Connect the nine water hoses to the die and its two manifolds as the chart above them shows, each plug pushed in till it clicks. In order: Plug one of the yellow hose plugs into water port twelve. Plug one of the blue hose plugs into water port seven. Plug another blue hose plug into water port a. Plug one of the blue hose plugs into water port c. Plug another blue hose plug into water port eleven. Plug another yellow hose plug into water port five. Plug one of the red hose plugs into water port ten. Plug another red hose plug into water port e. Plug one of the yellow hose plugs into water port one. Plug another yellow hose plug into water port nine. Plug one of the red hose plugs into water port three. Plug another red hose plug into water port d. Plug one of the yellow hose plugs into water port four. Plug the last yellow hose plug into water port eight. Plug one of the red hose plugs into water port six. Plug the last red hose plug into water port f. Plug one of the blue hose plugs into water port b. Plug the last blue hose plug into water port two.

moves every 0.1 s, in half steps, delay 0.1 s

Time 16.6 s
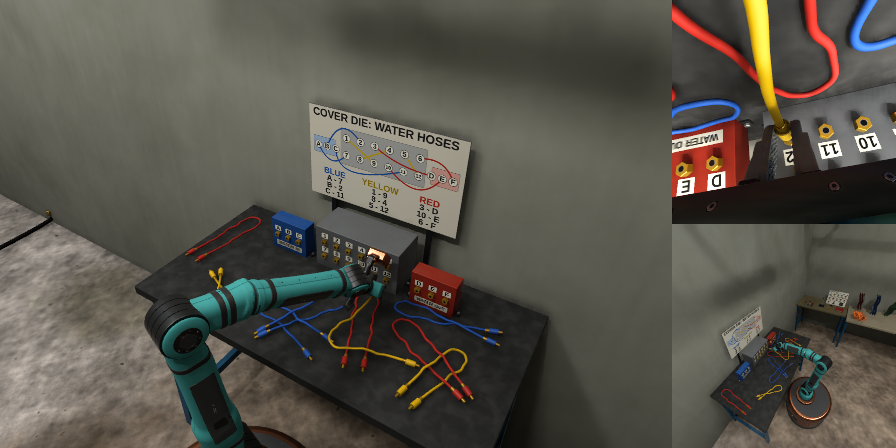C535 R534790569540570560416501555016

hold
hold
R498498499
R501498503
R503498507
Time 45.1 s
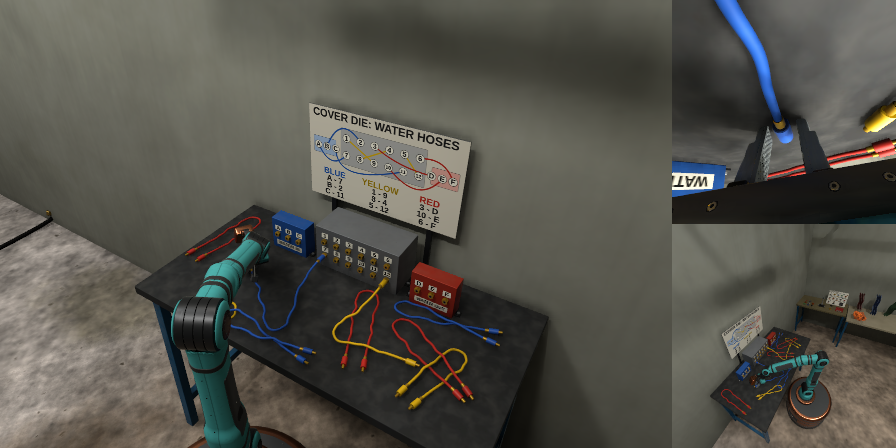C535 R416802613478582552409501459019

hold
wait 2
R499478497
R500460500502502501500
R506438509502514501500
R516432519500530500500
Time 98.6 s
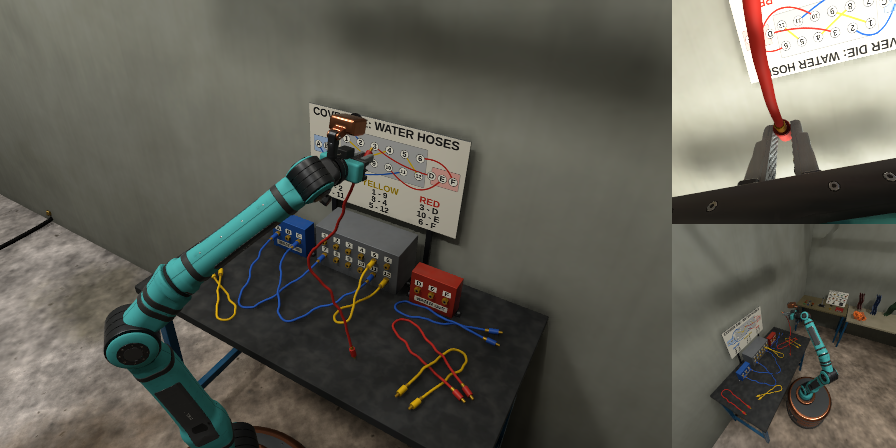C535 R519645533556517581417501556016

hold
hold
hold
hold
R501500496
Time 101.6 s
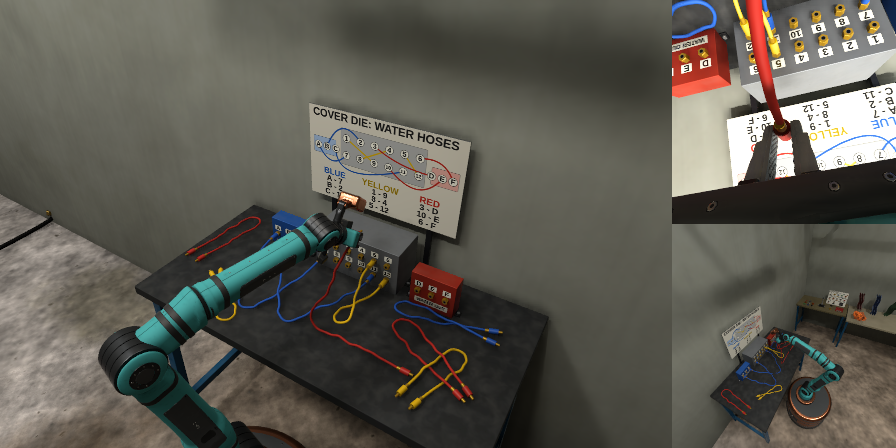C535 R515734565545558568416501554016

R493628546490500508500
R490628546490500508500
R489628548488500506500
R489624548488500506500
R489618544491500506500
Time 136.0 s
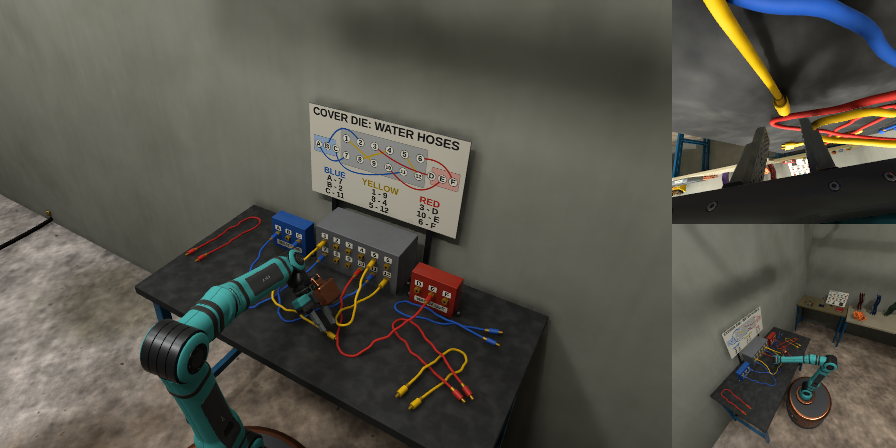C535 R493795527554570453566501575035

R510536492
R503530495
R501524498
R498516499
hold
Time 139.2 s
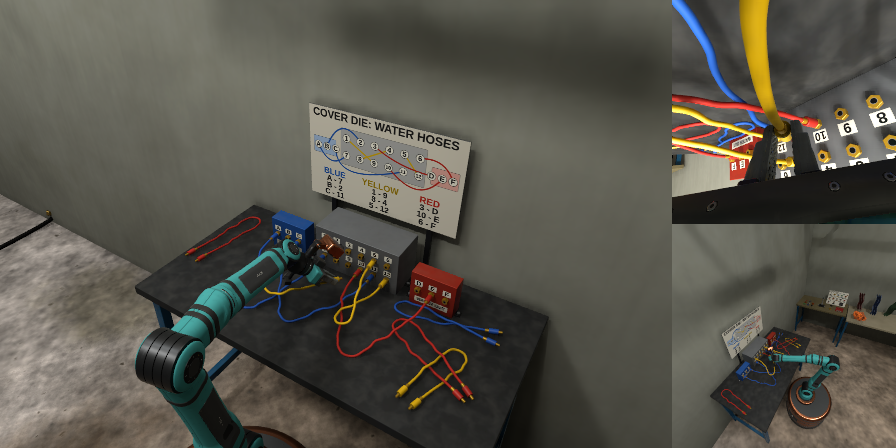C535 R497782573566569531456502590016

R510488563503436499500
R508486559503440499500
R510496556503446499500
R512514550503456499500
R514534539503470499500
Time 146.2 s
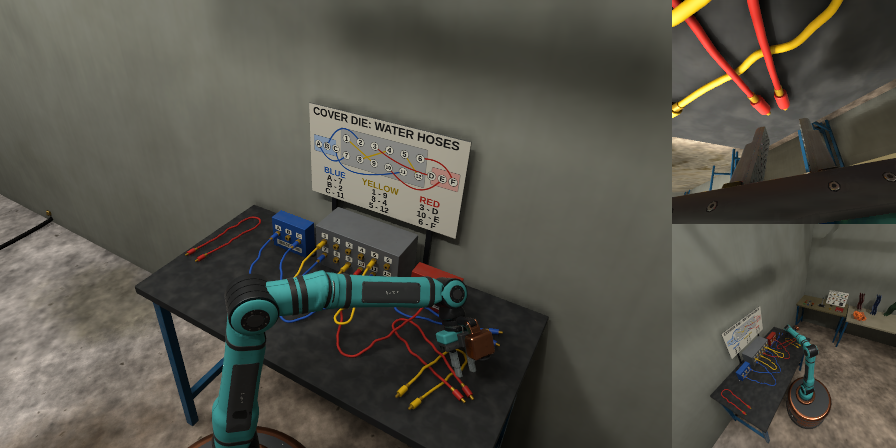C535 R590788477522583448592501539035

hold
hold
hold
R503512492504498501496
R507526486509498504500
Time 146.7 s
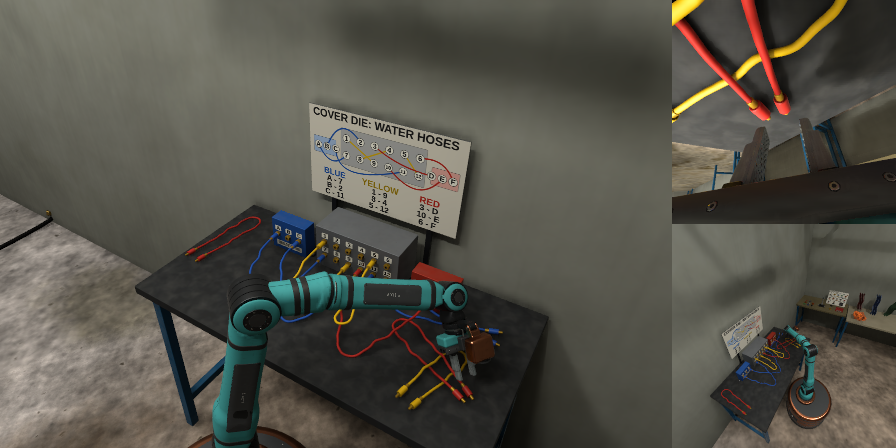C535 R590790476521582447592501539035

R511538481513498506500
R512544482513498506500
R509542487
R503536492
R499528497
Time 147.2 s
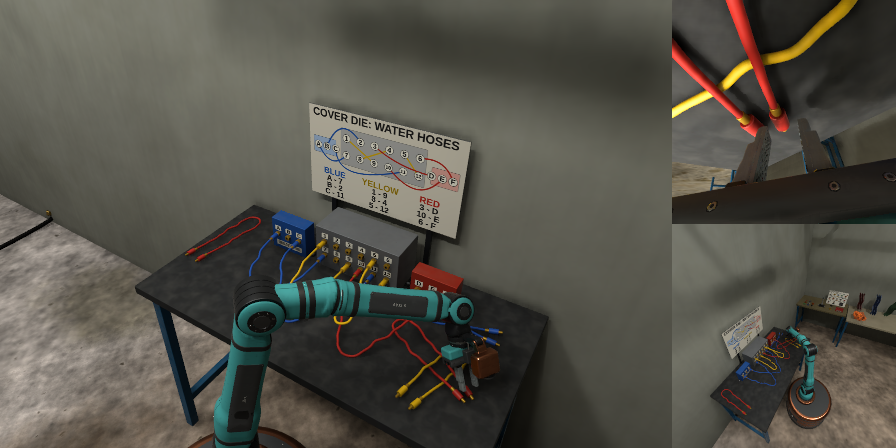C535 R593799473519587454592501540031

R498520499
R498512499
hold
hold
R498498499502500501469
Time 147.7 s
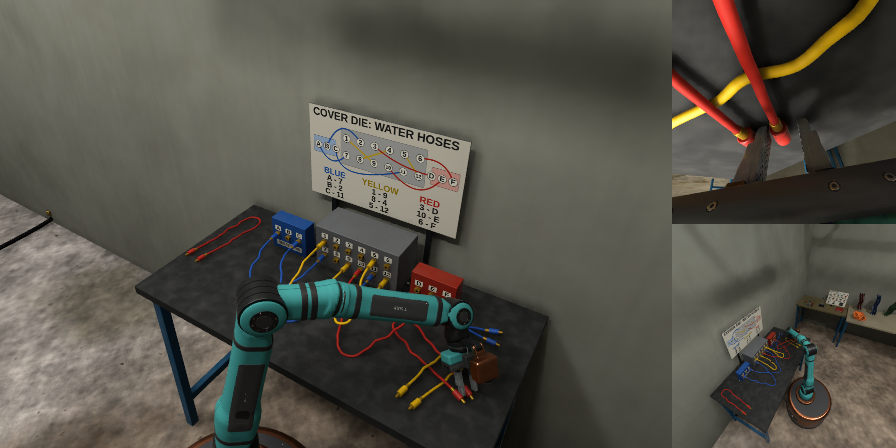C535 R593803473519587454592501540031

hold
hold
hold
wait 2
R497478498
R494454501499498497500
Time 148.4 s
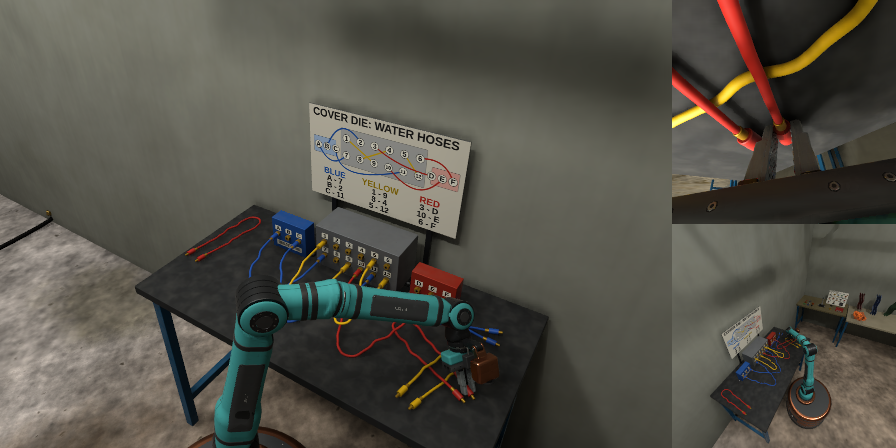C535 R593803473519587454592502540016

R482422509498492496500
R465398522495484497500
R448386533492474494500
R436384541490468493500
R427386542490464493500
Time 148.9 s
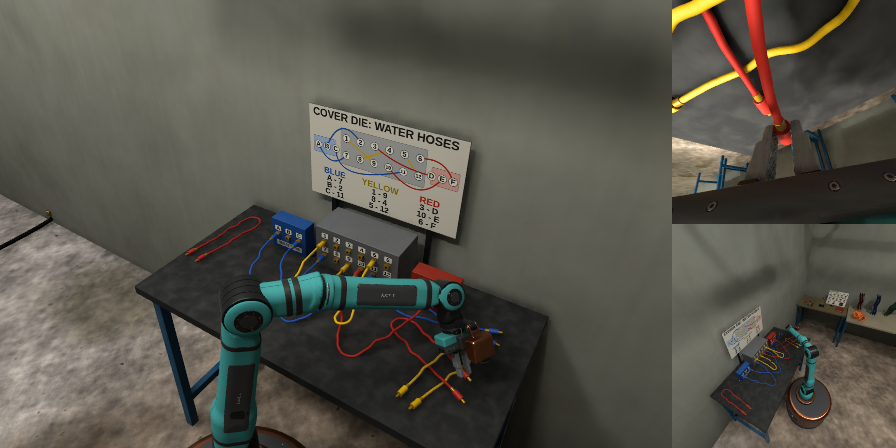C535 R587785477526585454587501549016

R425386546490464493500
R424386547490462493500
R423386549490462490500
R422388550491462489500
R422388550491462489500
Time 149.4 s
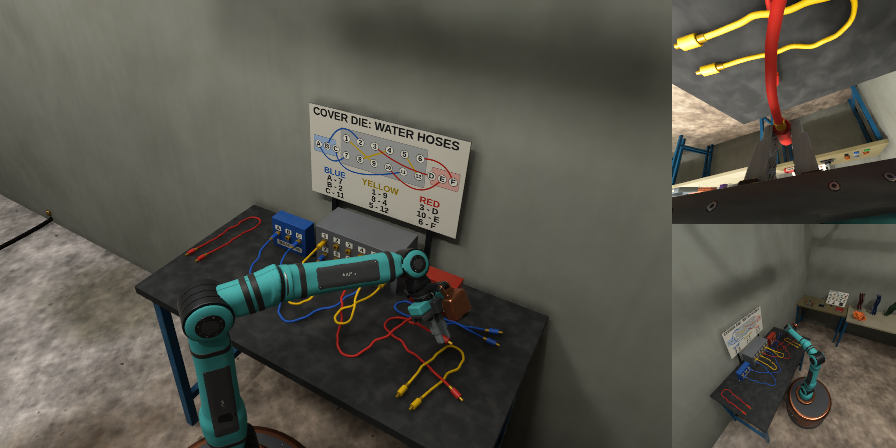C535 R570759489545578457568501573016

R423388549492462490500
R423386549494460488500
R424384547494460488500
R426382548495460487500
R427384549496460488500
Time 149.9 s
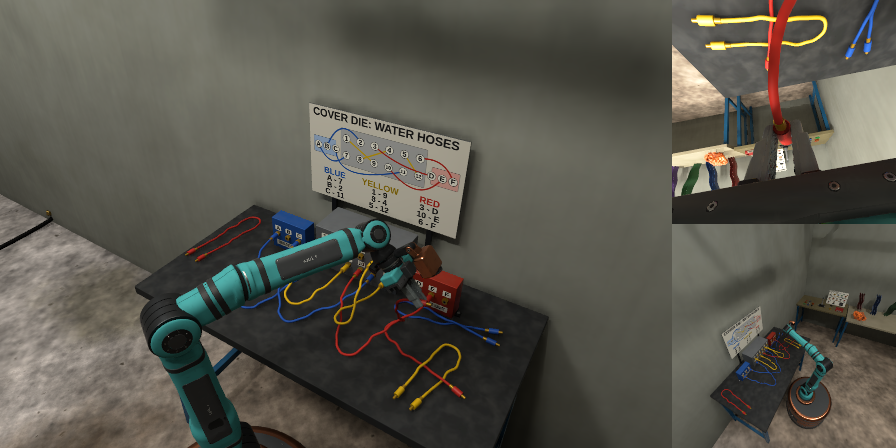C535 R555735500563571468545501589016

R427384549496460488500
R426382548497460486500
R423382549497460486500
R424382550499460487500
R424382550499460487500
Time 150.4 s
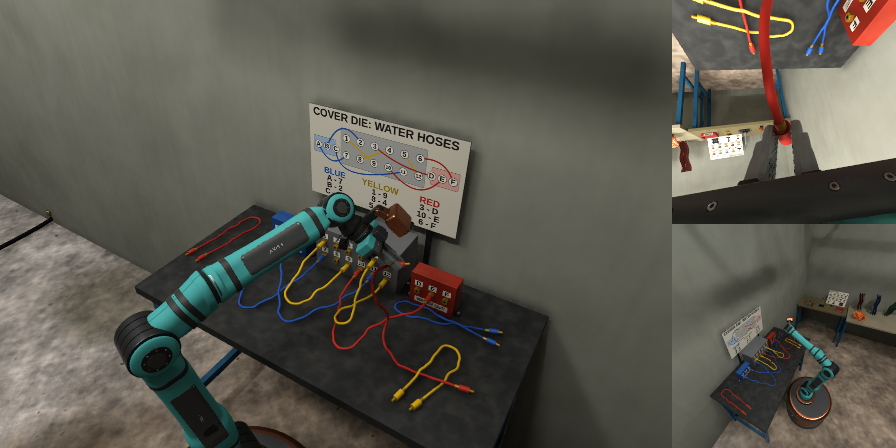C535 R541713510575564484520501598016

R426382551500462486500
R426382551500462486500
R423384552502462487500
R422384550504462488500
R420384549505464486500
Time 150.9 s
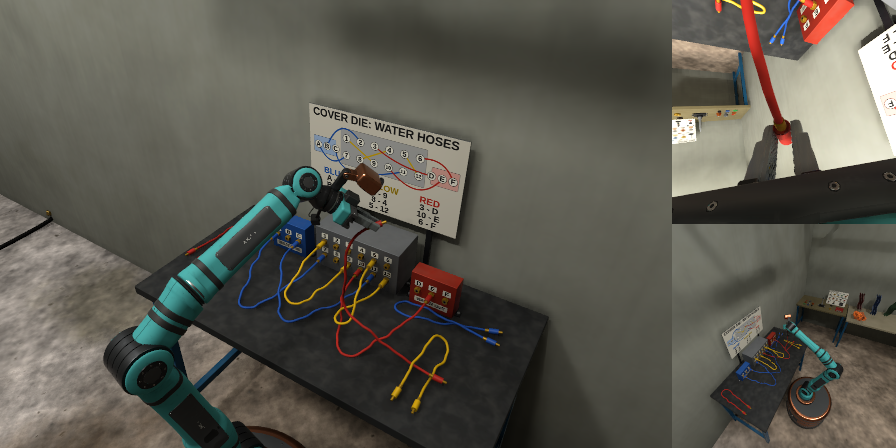C535 R525688522583556506492502600016

R420384549505464486500
R420384552505466486500
R420384552505468489500
R421386555505468489500
R421386555505470489500
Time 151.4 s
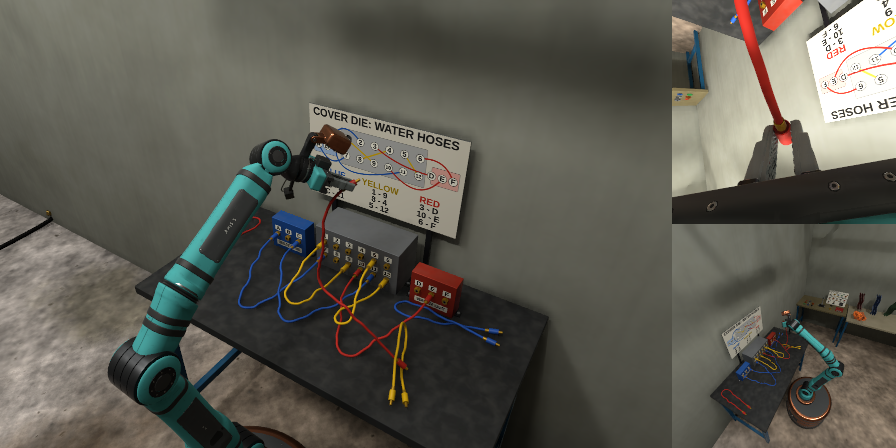C535 R508663533584547528468501595016

R421386555506468487500
R426390551507466490500
R452410535508460491500
R481436516507458493500
R503454499507458493500
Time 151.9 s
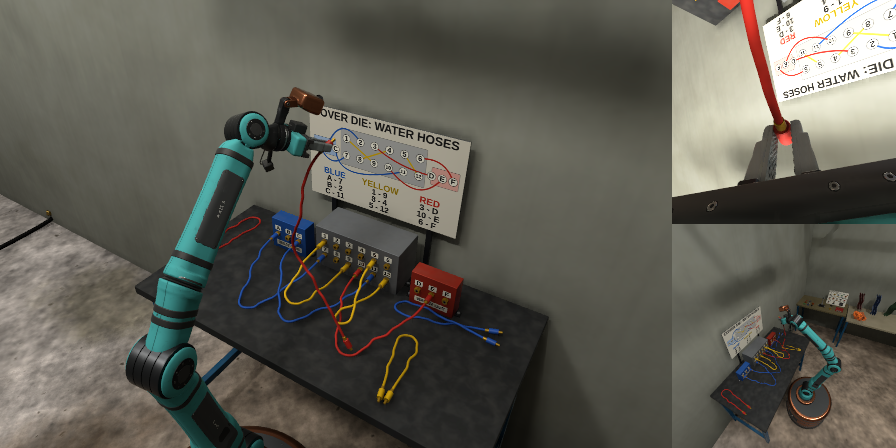C535 R493642543577539550445501584016

R517472485506464495500
R531492480504470498500
R540508474501476498500
R545516470501480498500
R549520468501482498500
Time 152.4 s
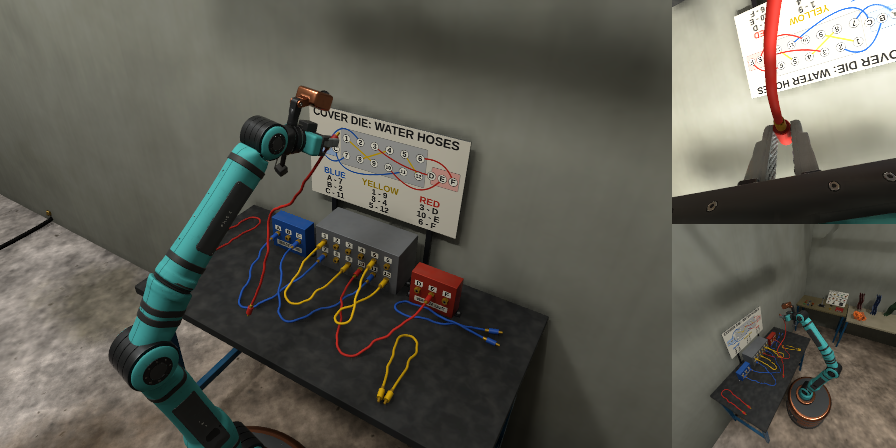C535 R498639541564536568427501568016

R550522466500482500500
R553524466500482500500
R550522466500482500500
R545520470500484500500
R529512479
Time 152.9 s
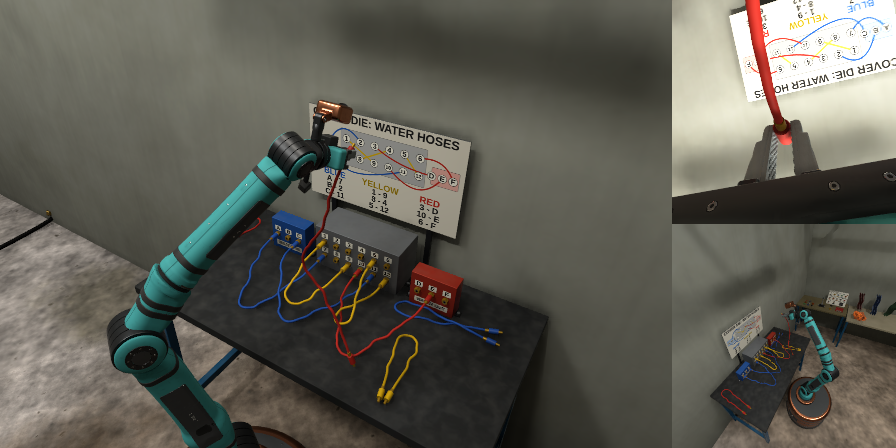C535 R509644534554535577418501557016

hold
hold
hold
hold
hold
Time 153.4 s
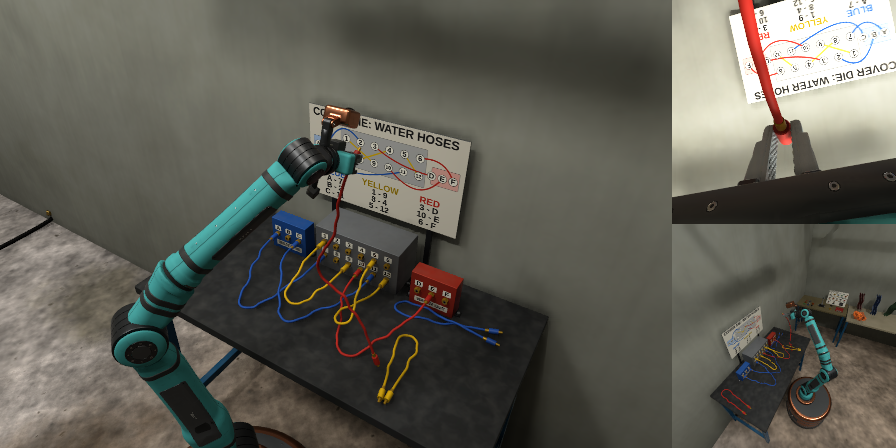C535 R511645533551535578416501555016

hold
hold
hold
hold
hold
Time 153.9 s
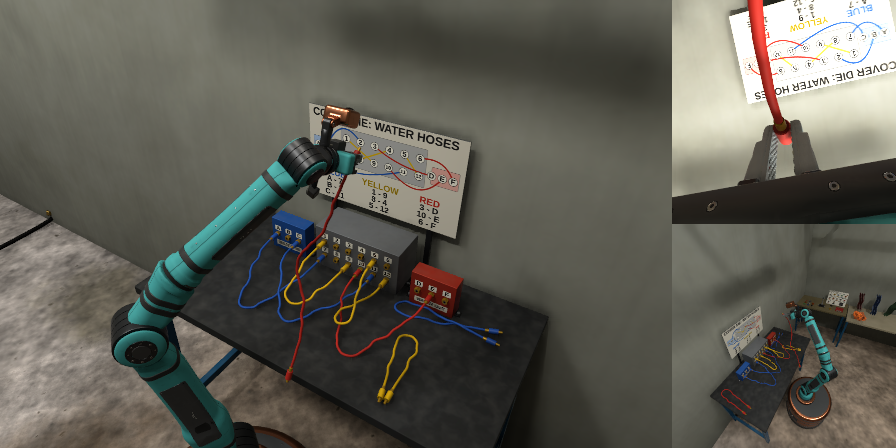C535 R511645533551535578416501555016

hold
hold
hold
hold
hold
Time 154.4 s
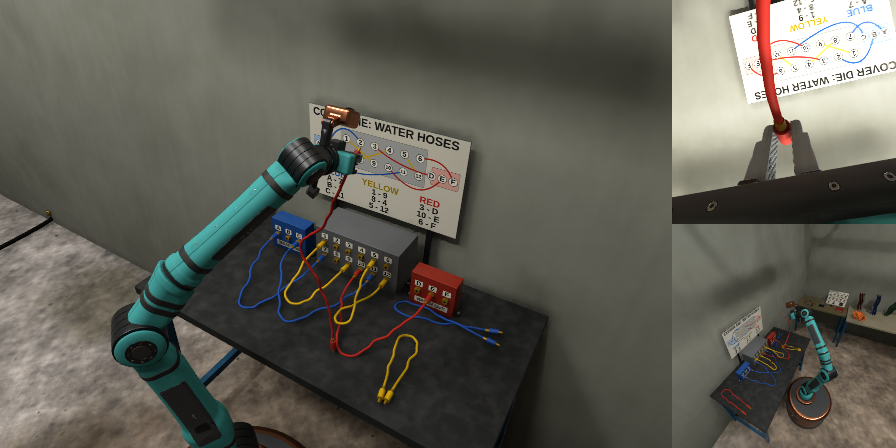C535 R511645533551535578416501555016

hold
hold
hold
hold
hold
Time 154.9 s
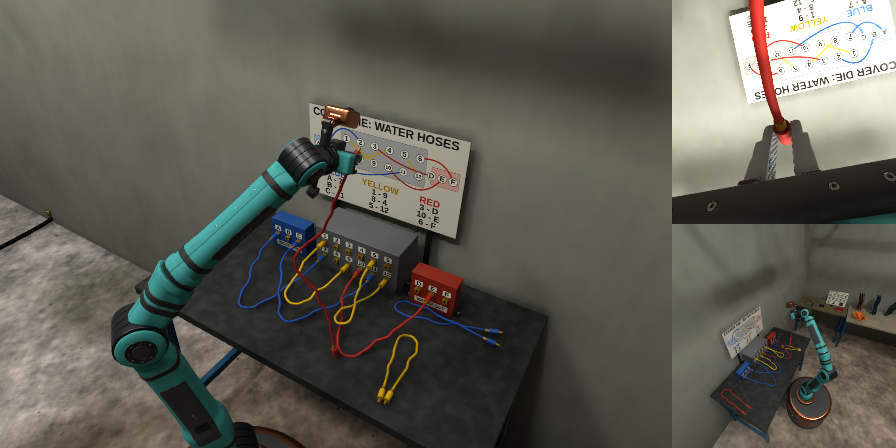C535 R511645533551535578416501555016

hold
hold
hold
hold
hold
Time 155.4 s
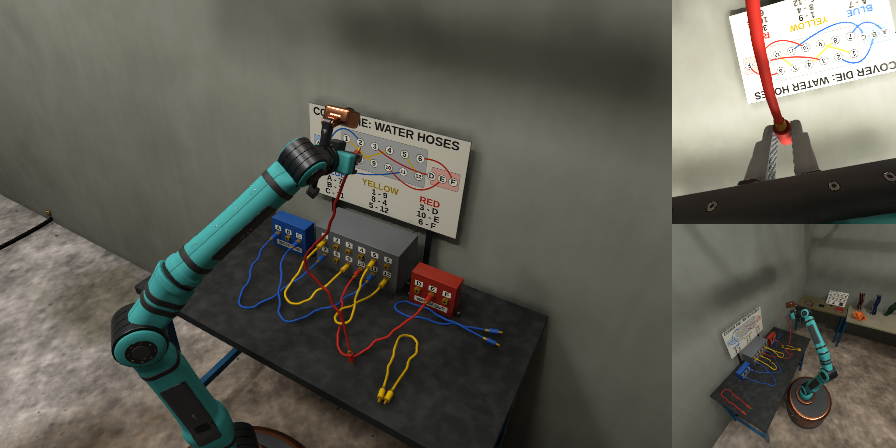C535 R511645533551535578416501555016

hold
hold
hold
hold
hold
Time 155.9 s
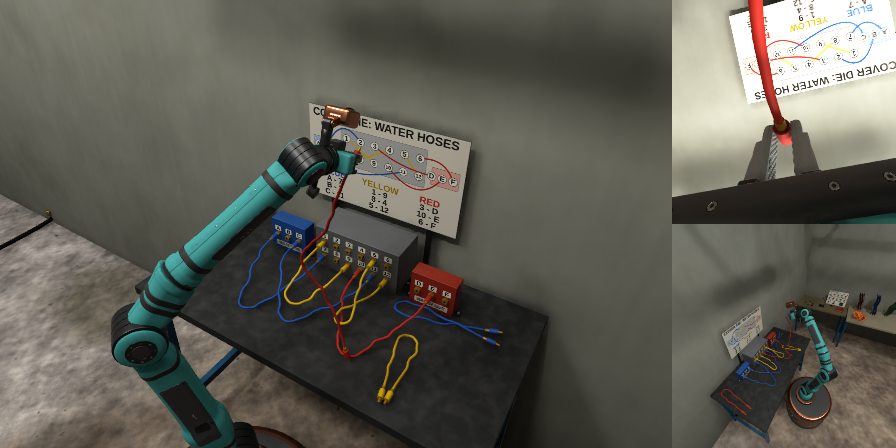C535 R511645533551535578416501555016

hold
hold
hold
hold
hold
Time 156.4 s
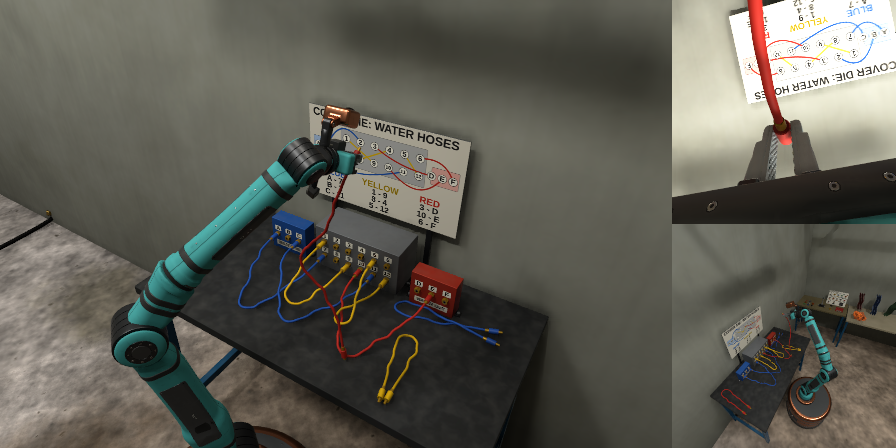C535 R511645533551535578416501555016

hold
hold
R496528509495500504500
R494560523490500508500
R493592534486500510500
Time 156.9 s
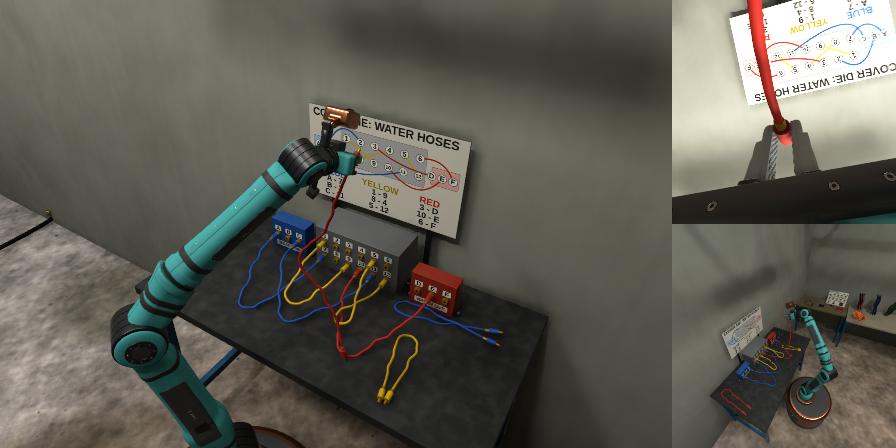C535 R511647534551537578416501555016

R492608540482498512500
R491620545479498512500
R490626549478500514500
R491630552478500514500
R490628554479500512500
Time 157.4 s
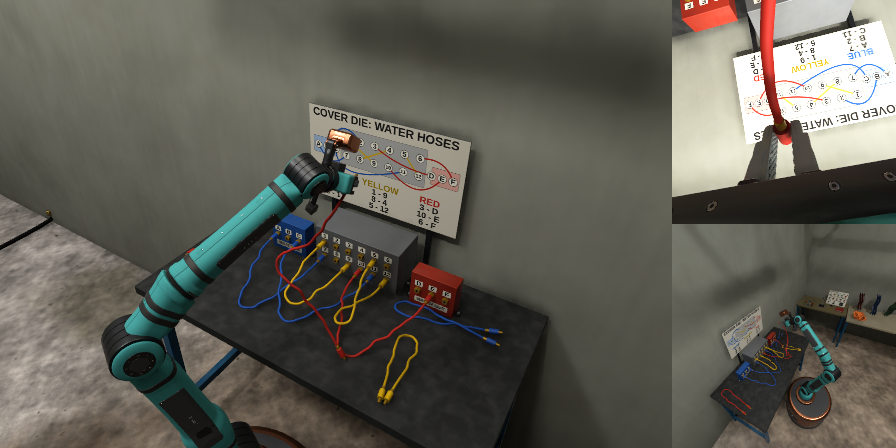C535 R510672544547551572416501555016

R489628555481500514500
R488626557482500512500
R486624559485500511500
R485624560486498510500
R487622561487498508500
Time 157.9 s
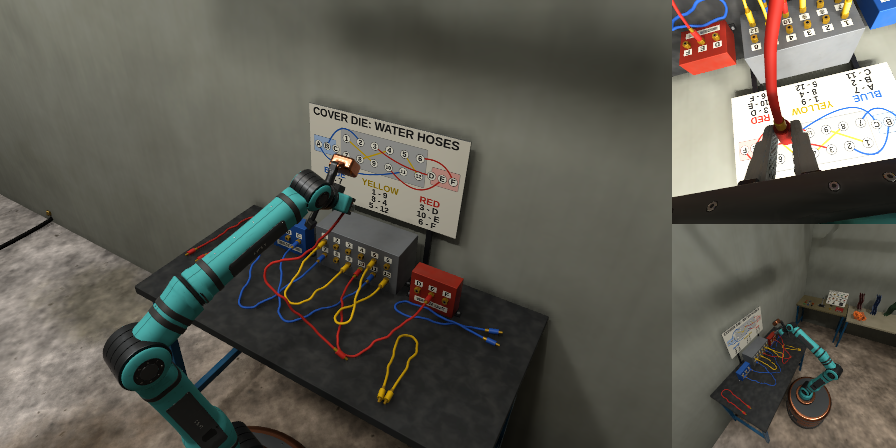C535 R507702558542565563416501555016

R487620561487498508500
R487620561487500508500
R487622561487500508500
R487622561487500508500
R485622560487500508500
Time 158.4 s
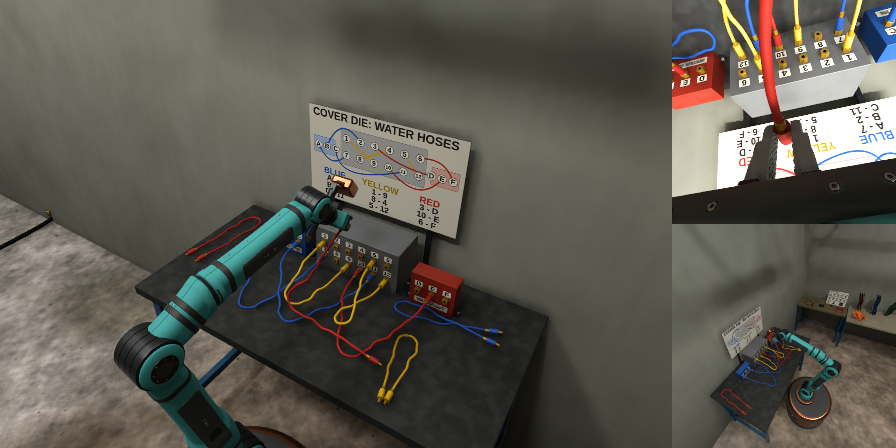C535 R505726570539572558416501554016

R485620560489500509500
R484622562489500509500
R485618560489498509500
R485614557487498508500
R488606550
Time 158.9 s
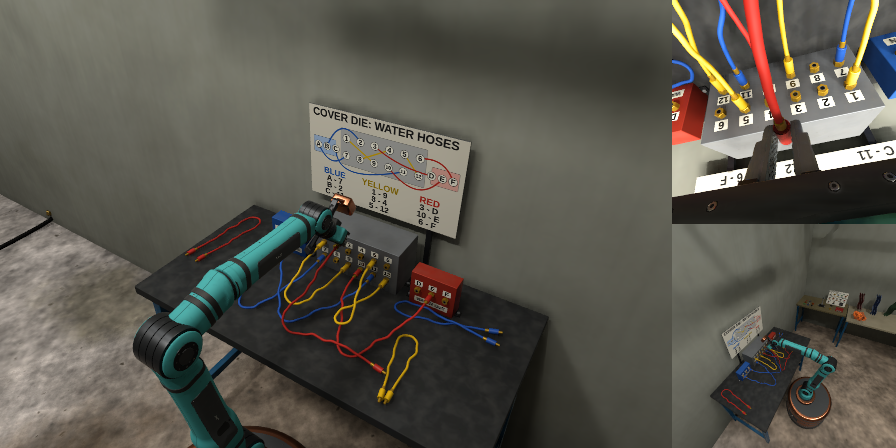C535 R502755585533580550416501554016

R493596542494500505500
R498582530
R505568521
R505554513
R506538509
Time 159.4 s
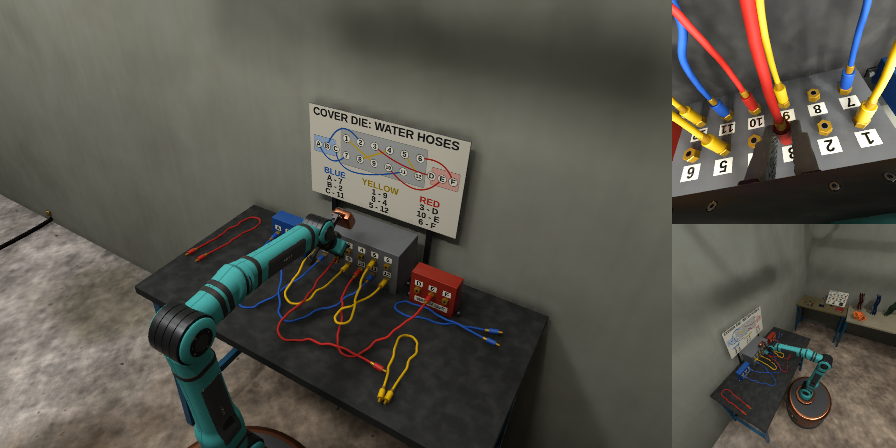C535 R502772592531582548416500554016

R502522504
R502508501
hold
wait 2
R501496503
R505496506
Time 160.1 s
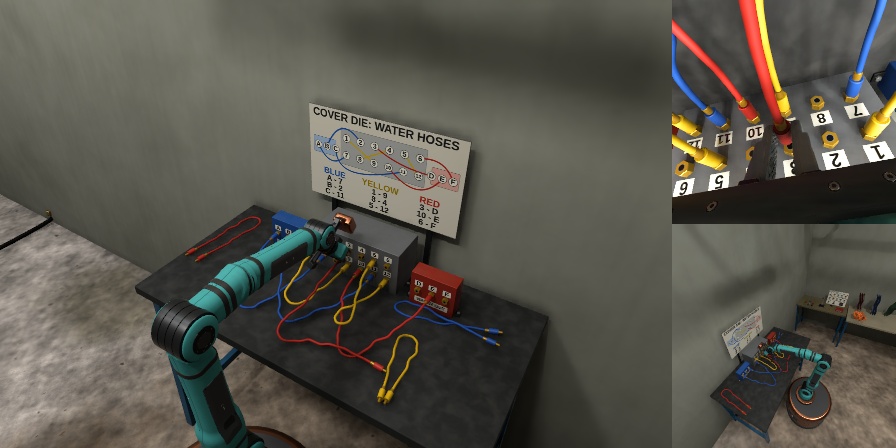C535 R503776593531582548416500554016

R508496510
R508498510
R505498511501500498500
R505498511
R505498511
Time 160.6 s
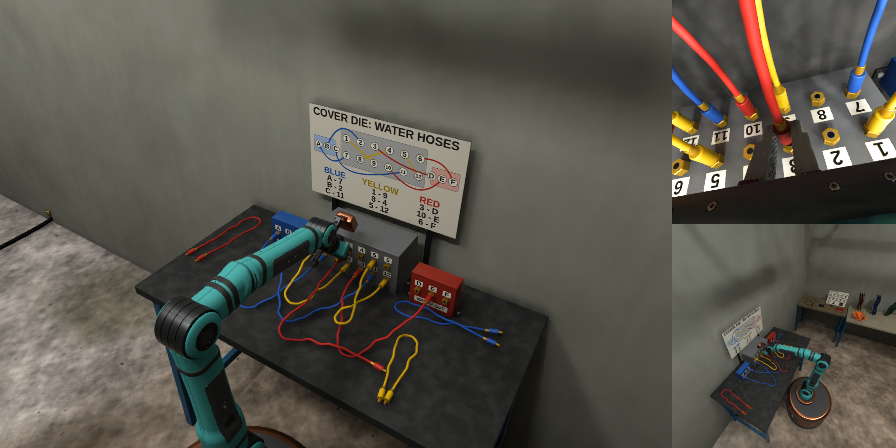C535 R504776595531582548416500554016

R508498510
R508498510
R508498513
R508498513
R510498514
